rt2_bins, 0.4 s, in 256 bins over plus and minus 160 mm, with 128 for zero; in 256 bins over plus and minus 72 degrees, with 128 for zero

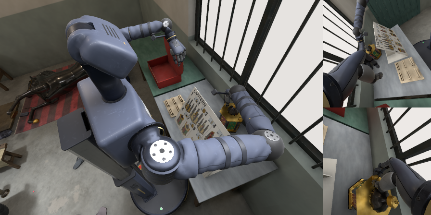R 603 -24 953, -1 -6 -100, 70 71 -5, 14, tips 15 31 124, 24 58 125, 6 61 124, -10 41 63, -21 39 57. L 471 296 1128, 0 -7 -100, -1 100 -7, 7, tips 16 -31 125, 16 -62 126, 7 -44 74, -10 -40 66, -21 -39 60. Base. Camera 52 -373 1733, 21 57 -79, 85 -51 -14

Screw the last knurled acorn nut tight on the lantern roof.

0 130 128 128 129 123 61 254 129 130 127 128 127 128 128 127 127 128 128 126 128 128 126 128 128 128 128 128 128 238 128 128 128 128 128 128 128 128 128 128 128 128 128 128 128 128 128 128
